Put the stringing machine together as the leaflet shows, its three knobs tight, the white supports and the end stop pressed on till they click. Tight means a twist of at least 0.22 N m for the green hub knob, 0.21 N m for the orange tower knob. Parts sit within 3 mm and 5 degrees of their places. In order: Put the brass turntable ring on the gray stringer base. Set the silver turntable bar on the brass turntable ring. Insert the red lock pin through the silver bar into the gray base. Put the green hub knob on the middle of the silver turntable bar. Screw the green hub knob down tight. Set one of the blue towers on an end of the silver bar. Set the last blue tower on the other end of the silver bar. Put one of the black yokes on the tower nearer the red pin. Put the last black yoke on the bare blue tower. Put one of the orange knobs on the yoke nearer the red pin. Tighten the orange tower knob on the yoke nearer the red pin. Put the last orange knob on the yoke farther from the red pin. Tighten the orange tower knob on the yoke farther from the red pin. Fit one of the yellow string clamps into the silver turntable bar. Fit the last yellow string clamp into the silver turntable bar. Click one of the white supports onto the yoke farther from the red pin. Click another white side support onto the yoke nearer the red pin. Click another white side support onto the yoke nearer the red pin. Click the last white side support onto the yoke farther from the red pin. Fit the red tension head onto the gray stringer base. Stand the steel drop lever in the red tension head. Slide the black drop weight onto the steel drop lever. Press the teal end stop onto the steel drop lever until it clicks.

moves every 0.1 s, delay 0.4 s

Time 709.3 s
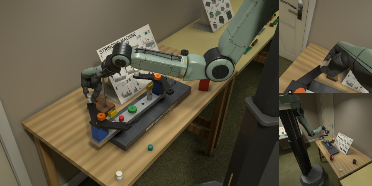C536 R450677479484598490426495567004t520539648i521571650m508554576r486551567e570631465

hold
hold
R501500500t504521493
hold
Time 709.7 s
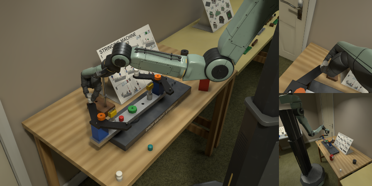C536 R450677479484598490426495567004t520539648i521571650m508554576r486551567e570631465

R501500500501500500500
R500501500
R500502500
R500503500
R500504500
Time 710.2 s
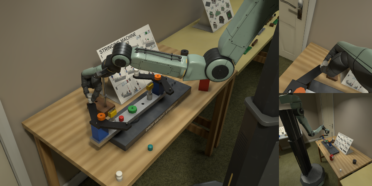C536 R450678479484598490426495567004t521539648i521571650m508554576r486551567e570631465

R500504500
R500503500
R500502500
R500502500
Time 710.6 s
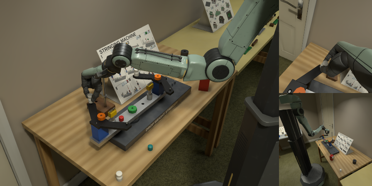C536 R450678479484598491426494567004t521539648i521571650m508554576r486551567e570631465

R500502500
R500502500
R500503500
R500503500
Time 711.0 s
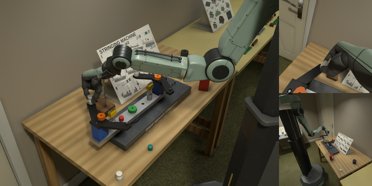C536 R450679479484598491426495567004t521539648i521571650m508554576r486551567e570631465

R500502500
R500503500
R500504500
R500505500
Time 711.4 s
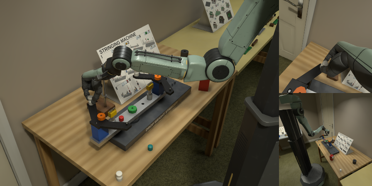C536 R450681479484598491426495567004t521539648i521571650m508554576r486551567e570631465

hold
R499500500500500500500
R500500500t501522492
hold
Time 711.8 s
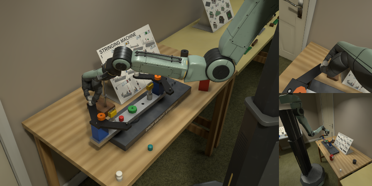C536 R450681479484598491426494567004t521539648i521571649m508554576r486551567e570631465

hold
hold
hold
hold
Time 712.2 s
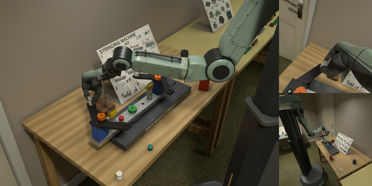C536 R450681479484598491426494567004t520539648i521571649m508554576r486551567e570632465

R500502500
hold
R500503500
hold
R500504501
hold
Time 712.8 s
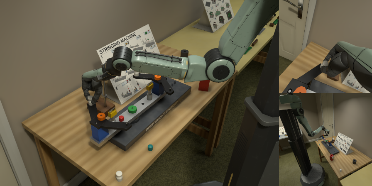C536 R450681479484598491426494567004t520539648i521571649m508554576r486551567e570631465

R500505501
hold
R500506501
hold
R500507501
R500507501500500499500
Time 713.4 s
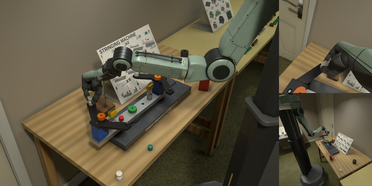C536 R450681479483598490426494567004t520539648i521571649m508554576r486551567e570631465

R500508500
R500509500
hold
R500510500
hold
R500510501
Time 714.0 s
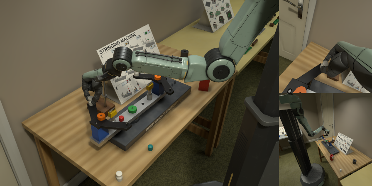C536 R450681479483598490426494567004t520539648i521570649m508554576r486551567e570631465

R499501500
hold
R499502500500500500500
hold
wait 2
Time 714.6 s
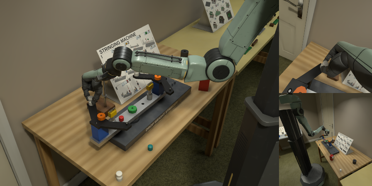C536 R450681479484598490426495567004t520539648i522570649m508554576r486551567e570631465

R500502500
R501501500
hold
hold
R500500500
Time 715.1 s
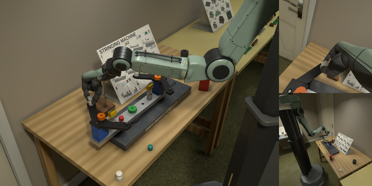C536 R450681479484598490426494567004t520539648i521570649m508554576r486551567e570631465

hold
R500499500
hold
hold
hold
R500498500
hold
hold
R501497500
hold
R500500500
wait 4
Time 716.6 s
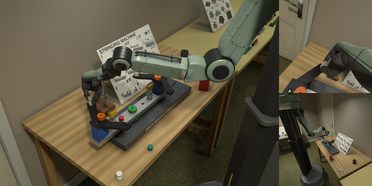C536 R450681479484598490426495567004t520539648i521570649m508554576r486551567e570632465

hold
Rt502514496i503485495
Rt500503499i500496499
Rt500499500i500501500
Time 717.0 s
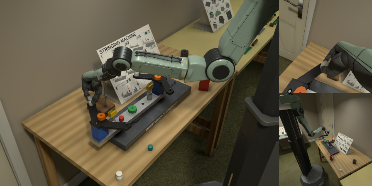C536 R450681479484598490426495567004t520539648i522570649m508554576r486551567e570631465

hold
Rt500499500
Ri500501500
Rt500497500i499503500
Rt500492500i498510500m500498504r500498504
Rt500488501i498513500m500499504r500497507
Rt500493501i499509500m500499509r500498509
Rm500501506r500499507
Rm500500508r500500505
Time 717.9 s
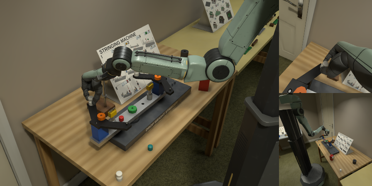C536 R450681479484598490426495567009t520536648i521573650m508554576r486551567e570631465

Rm500499504
Rm499500503
hold
Rm500500501
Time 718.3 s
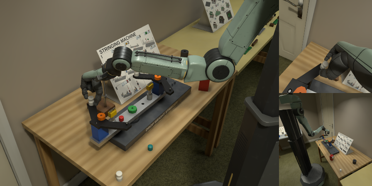C536 R450681479484598490426495567024t520526649i520585650m508553584r486548577e570631465

Rm500500501
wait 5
R500496500
R501491500
R501484500
R501479498500499499500
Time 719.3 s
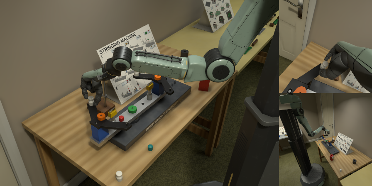C536 R450681479484598490426495567023t520526649i520586650m508552589r486548579e570631465

R501479492500497499500
R503483485501494499500
R506490477501490498500
R508497472501488497500
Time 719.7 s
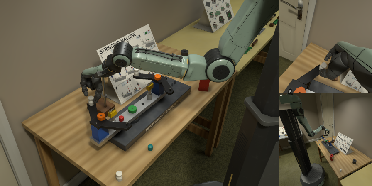C536 R450676479484598490426494567023t520526649i520586650m508552589r486548579e570631465

R509501471501487497500
R509502471500487497500
R509501472500487497500
R509500471501487498500
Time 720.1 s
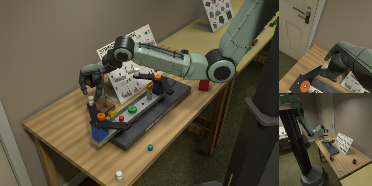C536 R452670471487599490419495558023t520526649i520586650m508552589r486548579e571632463

R509501471501487498500
R509502470501487497500
R509507471501487498500
R510513472503487499500
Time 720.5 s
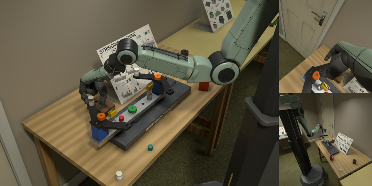C536 R456670458493599490409498541023t520526649i520586650m508552589r486548579e573632462

R511519474504488500500
R512522476505488501500
R513523477505488502500
R513524477505488502500
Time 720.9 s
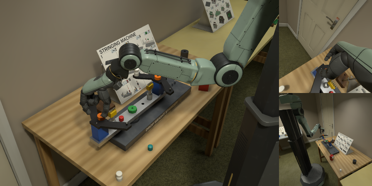C536 R461673444499600493402500519023t520526649i520586650m508552589r486548579e576633459

R512524476506488502500
R512524477506489502500
R512523479503488501500
R513523481501488500500
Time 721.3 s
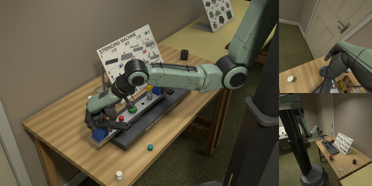C536 R467683433497600501400497501023t520526649i520586650m508552589r486548579e582635457

R514525484499488499500
R515526487497487498500
R515525489496488497500
R515524490496489497500
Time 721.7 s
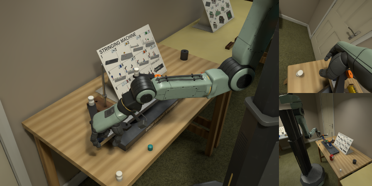C536 R471693425495600507401496485023t520526649i520586650m508552589r486548579e585635457

R512520491497490498500
R509516493497492498500
R506510495498495498500
R503505497499497499500
